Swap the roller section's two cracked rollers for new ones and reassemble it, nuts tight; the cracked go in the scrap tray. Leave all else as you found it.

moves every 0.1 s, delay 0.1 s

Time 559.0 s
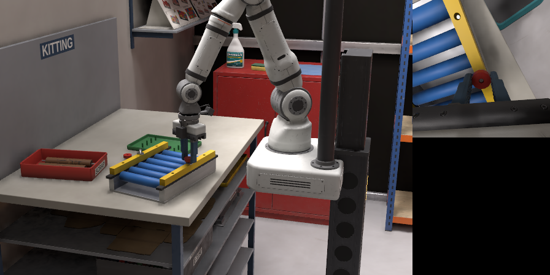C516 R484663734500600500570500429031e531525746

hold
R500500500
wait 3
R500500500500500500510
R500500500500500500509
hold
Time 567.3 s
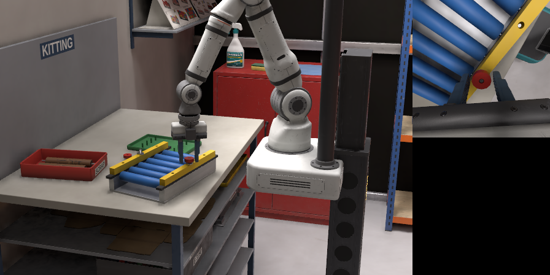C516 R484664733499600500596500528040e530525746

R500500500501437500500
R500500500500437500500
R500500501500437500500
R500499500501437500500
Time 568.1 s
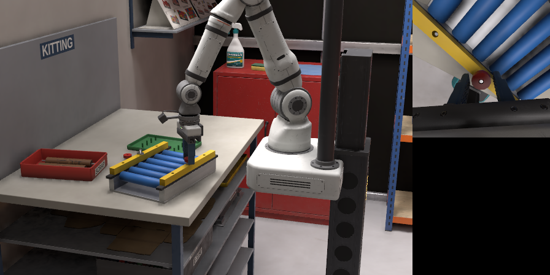C516 R484664734500600500456500590040e530525746

R500500499500437500500
R500500500500437500500
R500500500501437500500
R500499500501437501500
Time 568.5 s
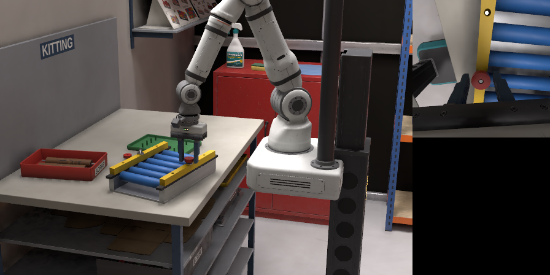C516 R484664733500600500403500524040e530526746

R500500500500437501500
R500500501500437500500
R501500500501437500500
R500500499501437500500
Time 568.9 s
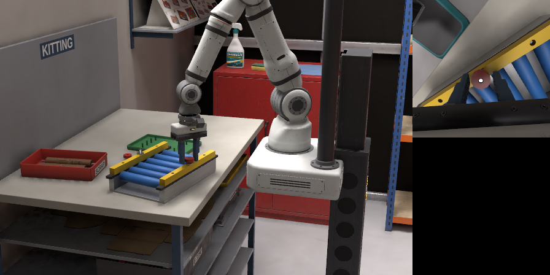C516 R484664734500600500419500441040e530525746

R500500500501450500480
R500500501500474500500
R500500500500492500500
hold
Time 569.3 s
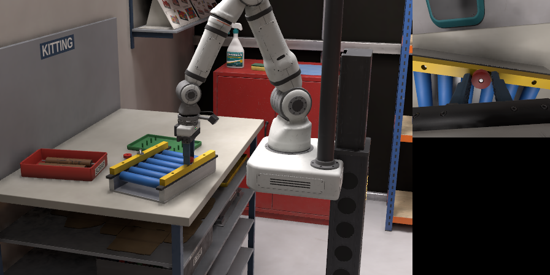C516 R484664734500600501472501404035e530526746

hold
hold
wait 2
R501499500499525500500
R501499500499549500500
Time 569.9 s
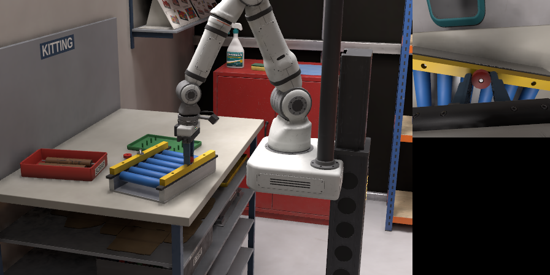C516 R484664734500600501474501403031e530526746

R500500500499562500500
R500500500499562500500
R500500499499563500500
R500500499499563500500
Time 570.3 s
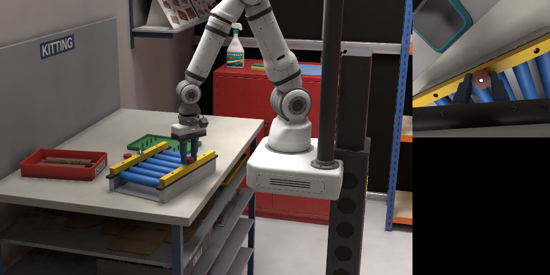C516 R484664734500600501415500447031e530526746

R500500499499563500500
R500500499499563500500
R499500499499563500500
R499500499499563500500
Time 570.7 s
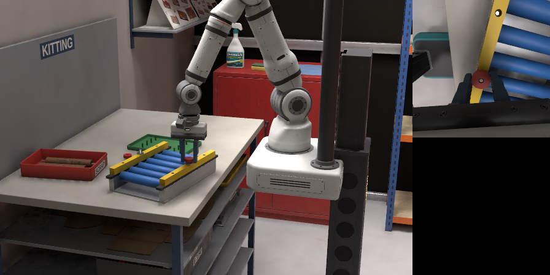C516 R484664734500600501405500531031e530526746

R499500499499563501500
R499500499499564501500
R499500499499564500500
R499500500499563500500
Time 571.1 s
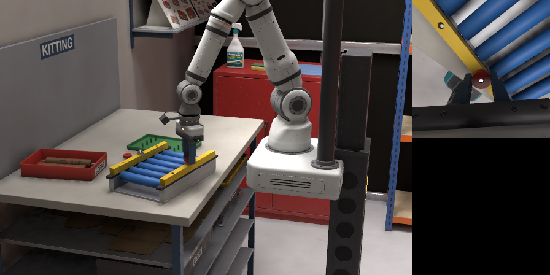C516 R484664734500600501452499588031e530525746

R499500500499563500500
R499500500499563500500
R499500500499563501500
R499500500499563501500
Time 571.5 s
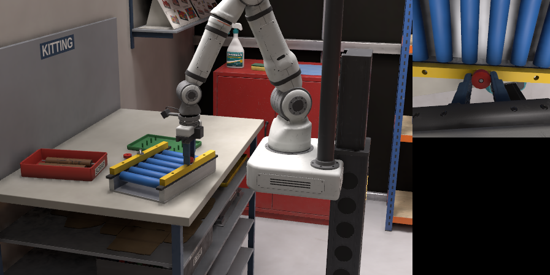C516 R484664733500600501547499588031e530526746

R499500501499563501500
R499500501499563501500
R499500501499563501500
R499500501499563501500
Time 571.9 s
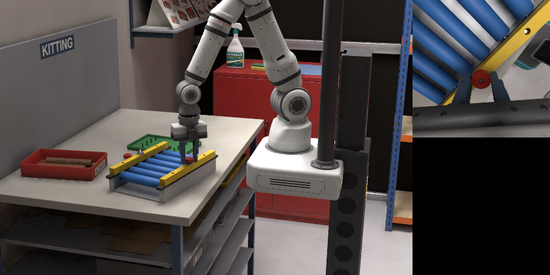C516 R484664733501600501598499521031e530526746

R500500501499563501500
R500500501500559501500
R500500501500539500500
hold
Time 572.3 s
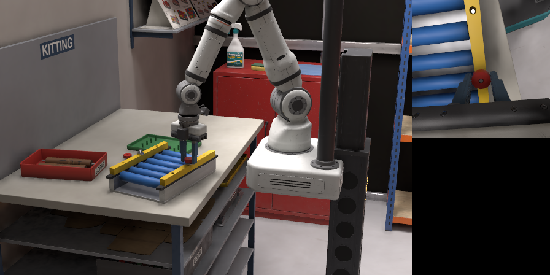C516 R484664733500600500580500440031e530526746

R500500501500503500500
hold
hold
R500500501500499500510
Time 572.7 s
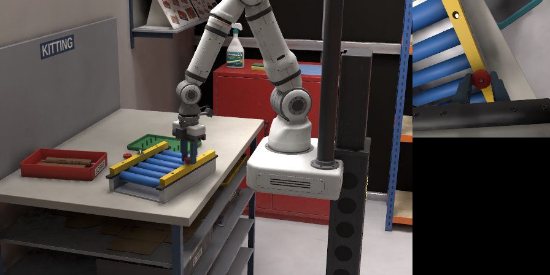C516 R484664733500600500570500428031e530526746

hold
hold
hold
hold
hold
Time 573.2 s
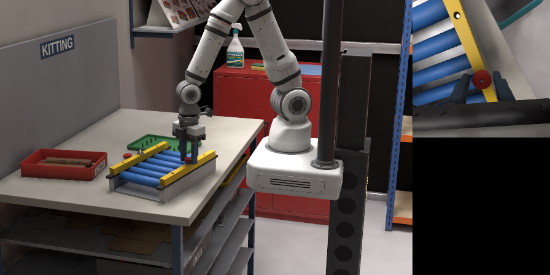C516 R484664734500600500570500429041e530526746

R500499500500487500500
R500499500501464500500
R500500500501445500500
R500500499500438500500
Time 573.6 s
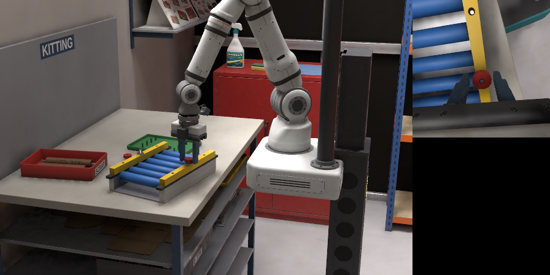C516 R484664734500600501589500454041e530526746

R500500500500437500500
R500499500500437500500
R501500500501437500500
R500500500501437500500
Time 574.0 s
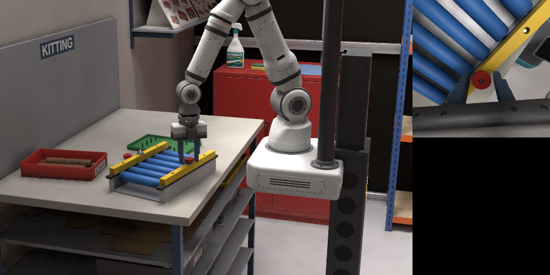C516 R484664733500600500592500538041e530526746

R500500500500437500500
R500500500500437500500
R500500500500437500500
R500500500501437500500
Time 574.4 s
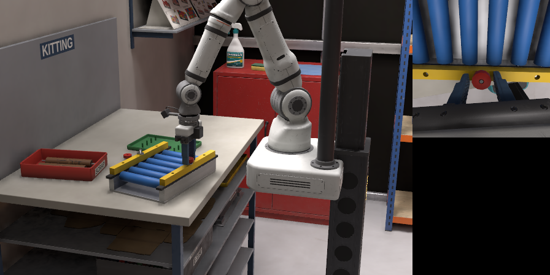C516 R484664733500600500530500595041e530526746

R500500500501437500500
R500500500500437500500
R500500500500437500500
R500499500500438501500
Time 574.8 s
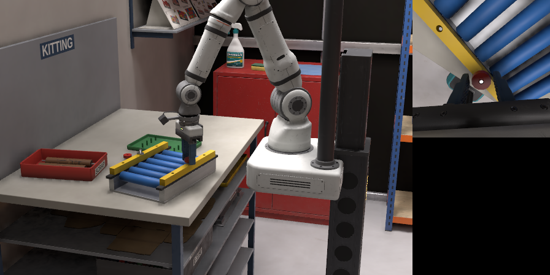C516 R484664733500600500446500584041e530526746

R500499500501437501500
R501500500501437500500
R500500500501437500500
R500500500501437500500
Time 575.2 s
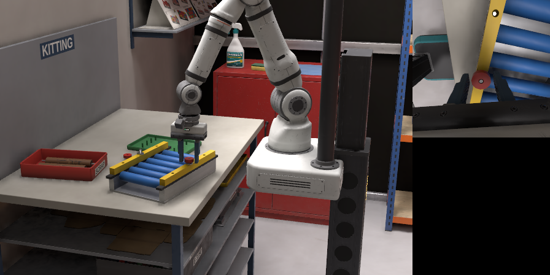C516 R484664733500600500403500524041e530526746

R500500500500437500500
R501500500500437500500
R500500501500437500500
R500499501501437501500
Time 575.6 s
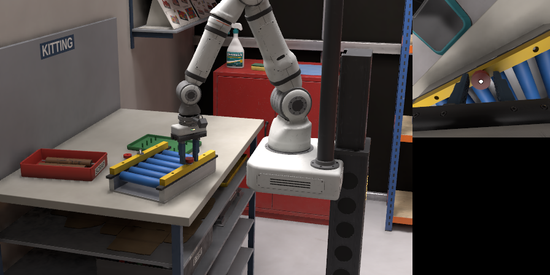C516 R484664733500600500426500433041e530526746

R500500500501450501480
R500500499500473500500
hold
hold
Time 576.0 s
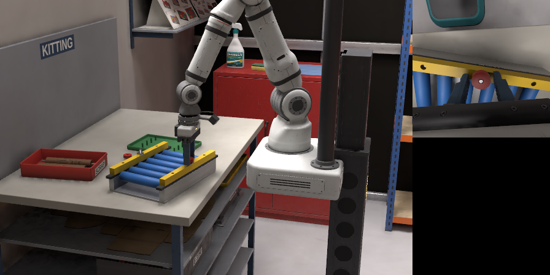C516 R484664733500600500474500403036e530526746

hold
hold
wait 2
R500500500500524500500
R500500500500549500500
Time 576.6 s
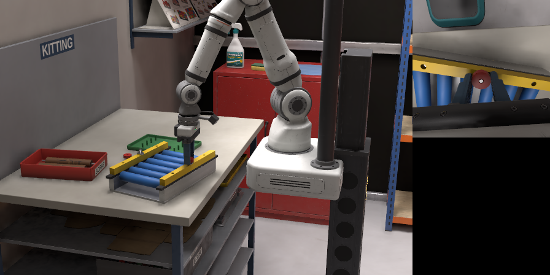C516 R484664734500600500474500403031e530526746

R500500500499562500500
R500500500499563500500
R500500500499563500500
R500500500499563500500
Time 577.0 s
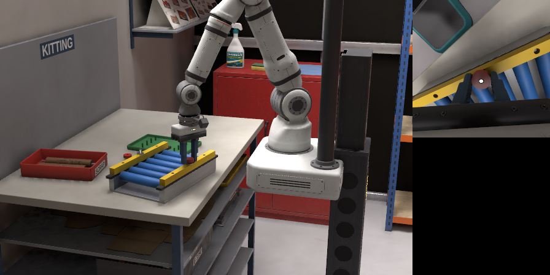C516 R484664734500600501415500447031e530526746

R500500500499563500500
R500500500499563500500
R500500500499563500500
R499500500499563500500
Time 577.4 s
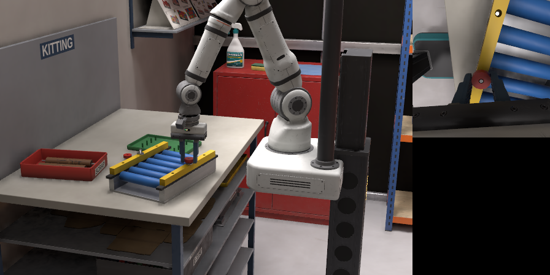C516 R484664734500600500405500531031e530526746

R499500500499563500500
R499500500499563500500
R499500500499563500500
R499500500499563500500
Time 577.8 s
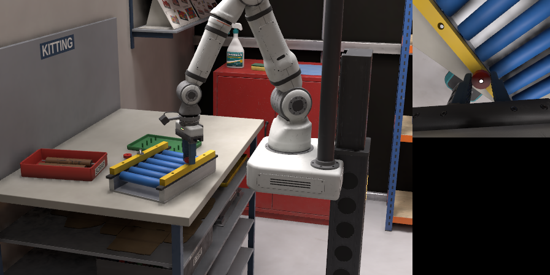C516 R484664734500600500462500593031e530526746

R499500500499563500500
R499500500499563500500
R499500500499563500500
R499500500499563501500
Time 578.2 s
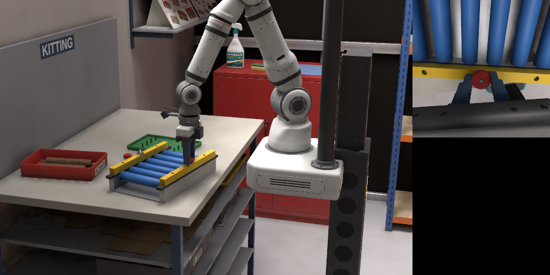C516 R484664733500600501547499588031e530526746

R499500500499563501500
R499500500499563501500
R499500500499563501500
R499500500499563501500
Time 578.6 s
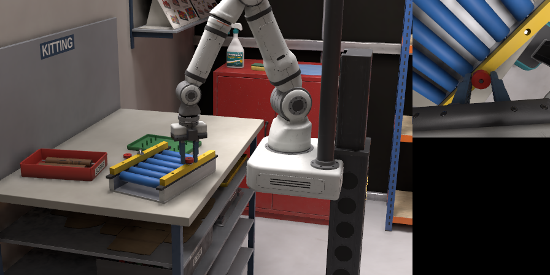C516 R484664733501600501598499521031e529526745

R500500500499563501500
R500500500499559501500
R500500500500539501500
R500500500500517501500
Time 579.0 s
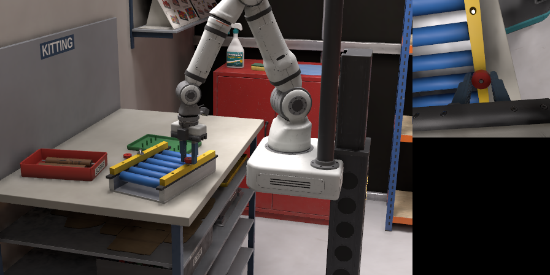C516 R484664733500600500580500440031e529526746

hold
hold
R500500500500499501510
hold
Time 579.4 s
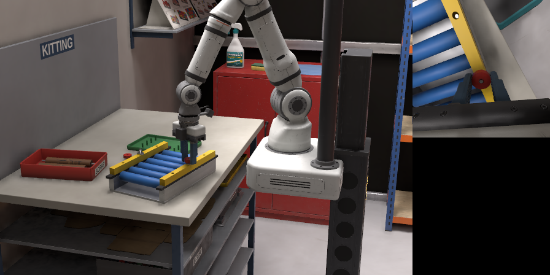C516 R484664733500600500570500428031e530526746

hold
hold
hold
hold
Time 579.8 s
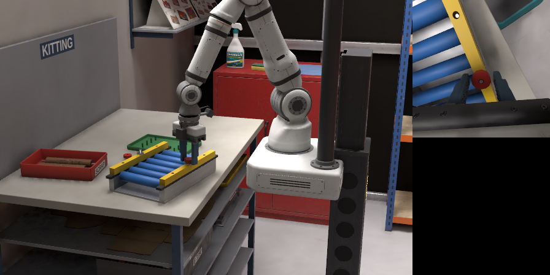C516 R484664733499600500570500429041e530526746

R500500500500496500500
R500500500501476500500
R500500500501454500500
R500499500501440500500
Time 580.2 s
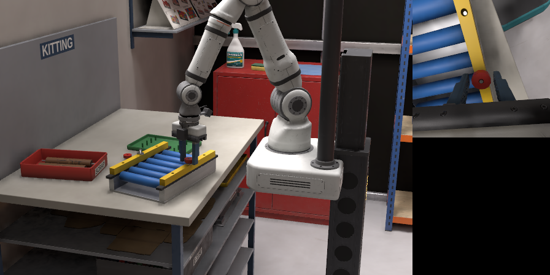C516 R484664733499600500584501445041e530526746

R500499501500437500500
R500500501500437500500
R500500500501437500500
R500500499501437500500
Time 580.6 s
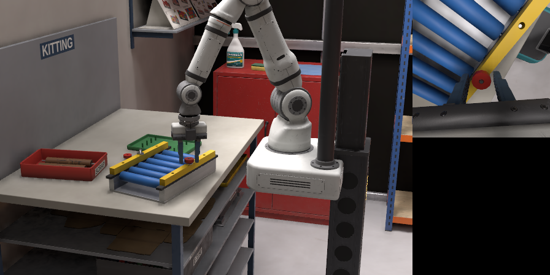C516 R484664734499600500598501517041e530526746

R500500499501437500500
R500500501501437500500
R500500501501437500500
R500500500500437500500
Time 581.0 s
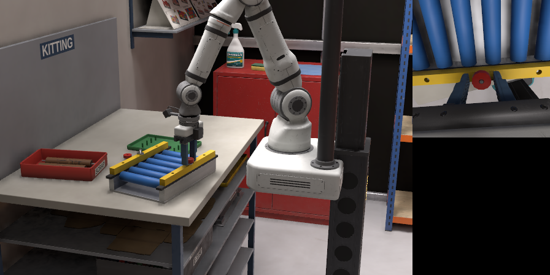C516 R484664734499600501540500592041e530526746

R500500500500437500500
R500500500501437500500
R500499500501437500500
R500499500501437500500
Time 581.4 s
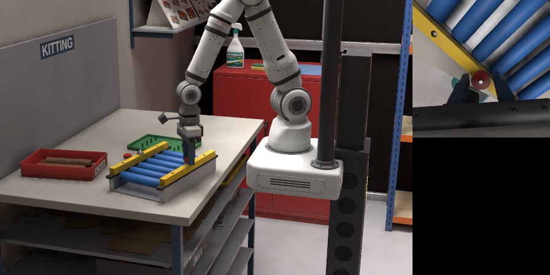C516 R484664734500600500456500590041e530526746

R500500500501438500500
R500500500501437500500
R501500500500437500500
R500500500500437500500
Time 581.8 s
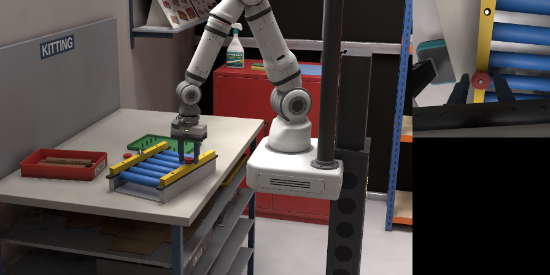C516 R484664733500600501403500524041e530526746

R500500500500437500500
R500500500501437501500
R500500500501437501500
R500499500501437500500
